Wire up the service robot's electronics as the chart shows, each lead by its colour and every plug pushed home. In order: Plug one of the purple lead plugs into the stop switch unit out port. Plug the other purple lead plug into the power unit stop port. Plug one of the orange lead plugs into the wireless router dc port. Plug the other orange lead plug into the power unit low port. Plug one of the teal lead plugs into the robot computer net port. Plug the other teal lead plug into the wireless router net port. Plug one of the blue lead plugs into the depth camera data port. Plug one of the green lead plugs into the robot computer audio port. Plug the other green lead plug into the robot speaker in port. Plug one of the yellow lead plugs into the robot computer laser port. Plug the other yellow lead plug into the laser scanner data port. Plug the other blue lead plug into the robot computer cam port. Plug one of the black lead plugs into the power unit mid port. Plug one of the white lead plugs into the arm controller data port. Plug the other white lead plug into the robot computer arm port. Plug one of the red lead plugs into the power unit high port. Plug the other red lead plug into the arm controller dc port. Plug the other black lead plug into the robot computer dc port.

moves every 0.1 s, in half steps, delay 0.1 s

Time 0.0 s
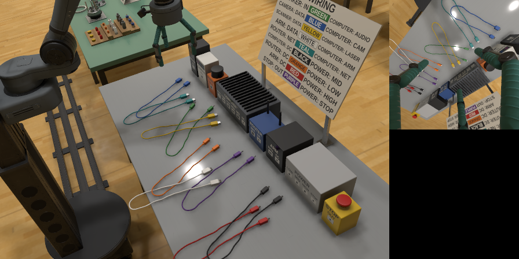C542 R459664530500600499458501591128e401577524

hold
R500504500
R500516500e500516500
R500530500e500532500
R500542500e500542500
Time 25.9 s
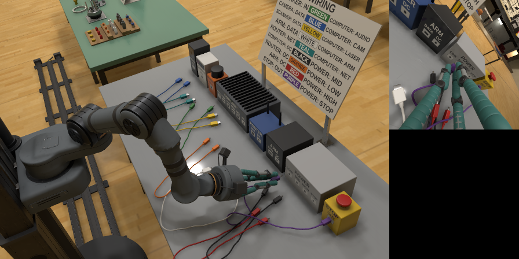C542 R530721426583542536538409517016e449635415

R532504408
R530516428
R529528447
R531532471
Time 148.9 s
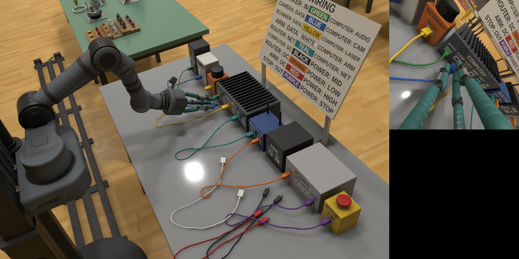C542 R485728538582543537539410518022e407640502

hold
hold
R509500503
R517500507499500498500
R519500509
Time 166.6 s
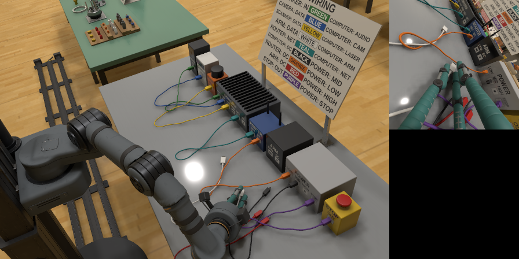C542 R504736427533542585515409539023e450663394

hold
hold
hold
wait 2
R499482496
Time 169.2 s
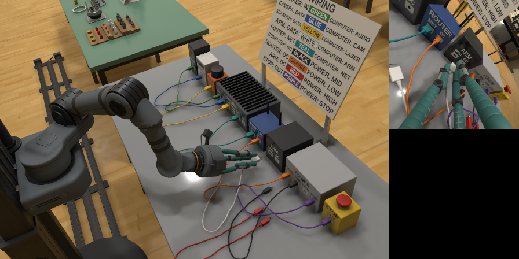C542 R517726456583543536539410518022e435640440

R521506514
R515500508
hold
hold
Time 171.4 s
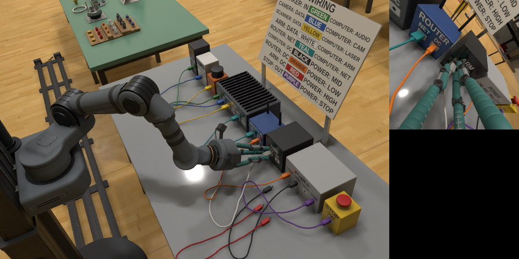C542 R527728462583543536540410517022e442643446

R497500499
hold
hold
hold
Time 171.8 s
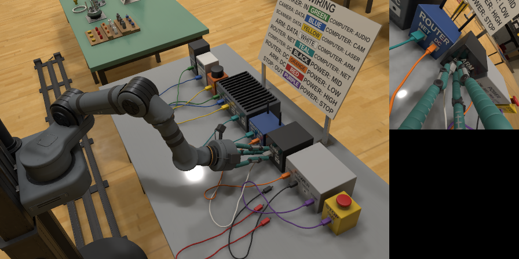C542 R527728462583542536539409517022e440644446

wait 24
R497500499500500500510
hold
R497500499
hold
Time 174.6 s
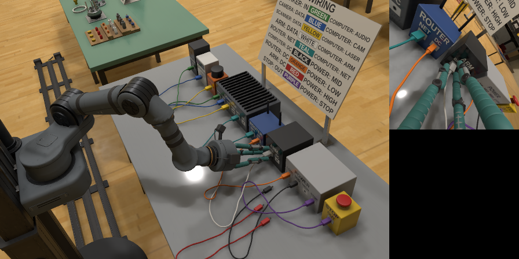C542 R527728462583542536539409517029e440644446

R493492498
R481478493
R467474487500496500500
R453480485500488500500
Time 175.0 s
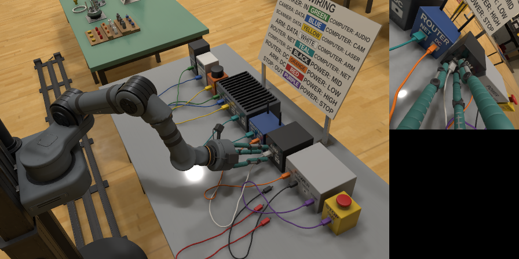C542 R525726461583542536539409517032e439642446

R451490484500478500500
R454496487500470500500
R457500490500464500500
R460502492502462499500
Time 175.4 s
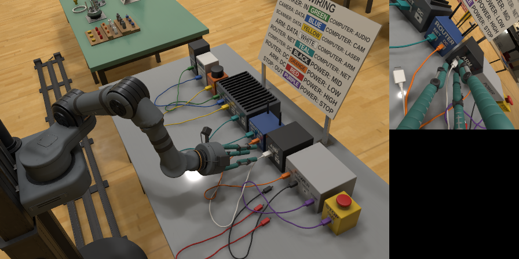C542 R515723458578542547536409523032e436638437

R460504492503460501500
R462504493501460502500
R462504493500462500500
R462506493500462500500
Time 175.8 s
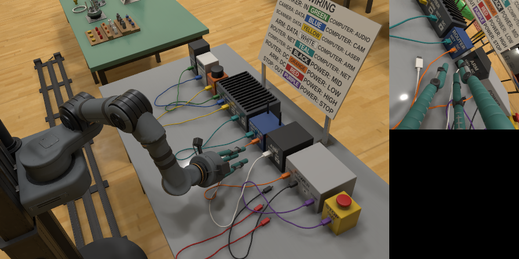C542 R507723456561542567528409531032e439640425

R462510491500462500500e518526463
R462510491500462500500
R458514492502462499500
R457518490502464499500
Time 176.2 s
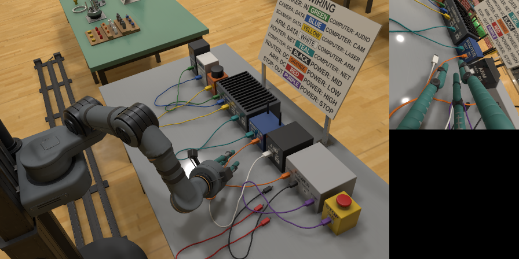C542 R498725455540542581519409538032e443645417

R458520488500470500500
R463518490500480500500
R474514496500490500500
hold
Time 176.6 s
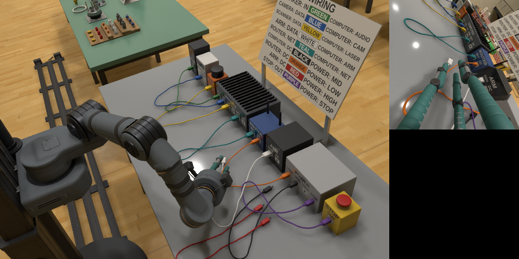C542 R489729452522542588510409541032e447650410

R497502499
hold
hold
hold
R505500517500494500496
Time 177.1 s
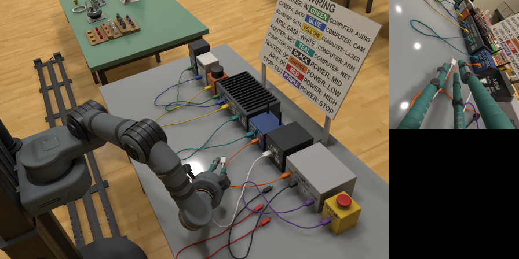C542 R488730452520542588509409541032e447651410

R510500532500490500500
R514502546498488501500
R514504546498488501500
R512512538
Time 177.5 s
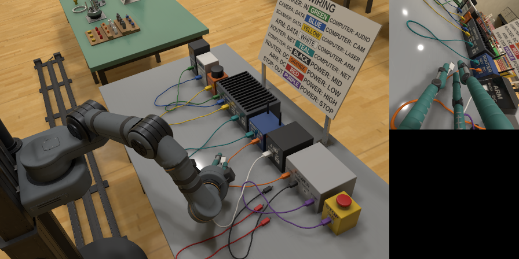C542 R490730459514543589506410542028e450651414

R508522525e509522516
R504526513e505530509
R501526504
R498518501500500500500
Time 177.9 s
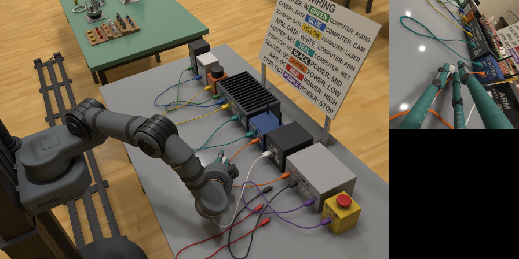C542 R492734464512542590505409542027e453656418

R502506499500500500482
R502500499
R503500501
hold
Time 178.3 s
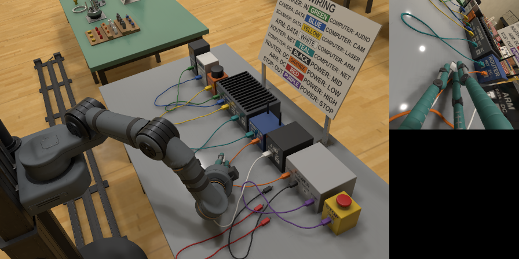C542 R492736464512542590505409542023e454658417

hold
hold
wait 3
R500500500500500500510
R500500500500500500508
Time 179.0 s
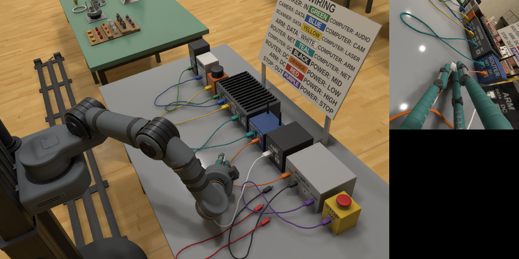C542 R492736464512542590506409542022e454657418

hold
hold
R500500500
R501494502
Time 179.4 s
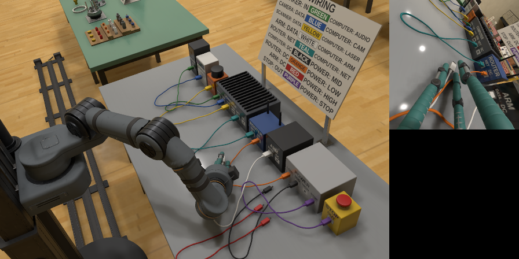C542 R492736464512542590505409542030e454657418

R501488502
R499492504
R500498506
R502506506
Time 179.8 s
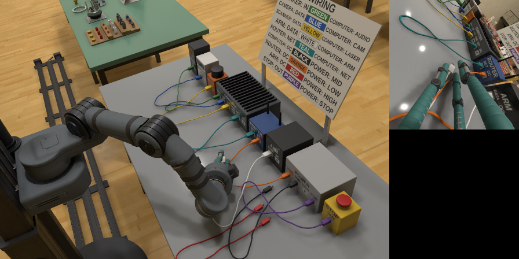C542 R492734465512543590505409542030e453656418

R501510502500500500480
R500508500
R501504502
hold
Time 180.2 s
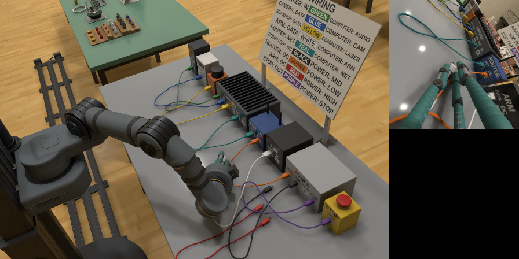C542 R492736465512542590506409542023e454657418

hold
hold
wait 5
R500498500
R500480500
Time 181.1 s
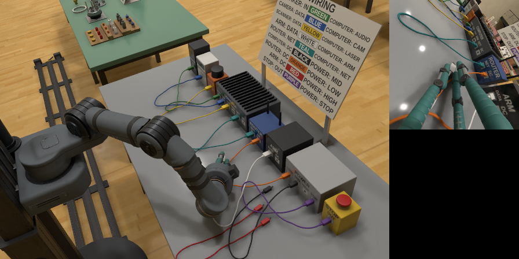C542 R492736466512542590506409542022e454657419

R500462500500502500500
R500450500500512500500
R503448501500520500500
R503454503502528499500e455450518
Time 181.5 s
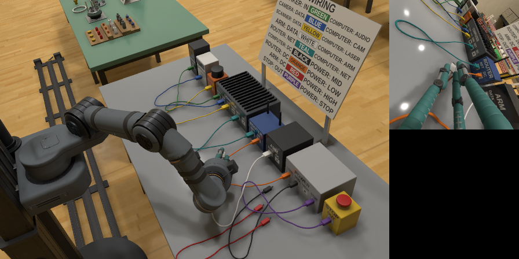C542 R492729465515543589507410542022e451650420

R504464507502534499500e451458524
R502474514502536499500
R502484518500536500500
R501494523498536501500
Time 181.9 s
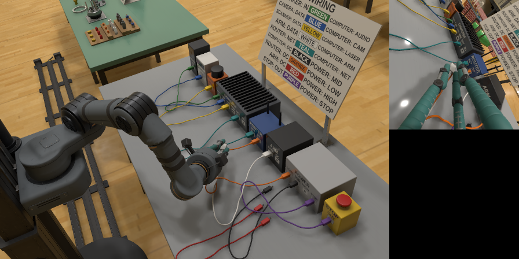C542 R493721467537542583517409539022e441639425

R501496525500536500500
R499498523500534500500
R499500523500534500500
R499502523500536500500
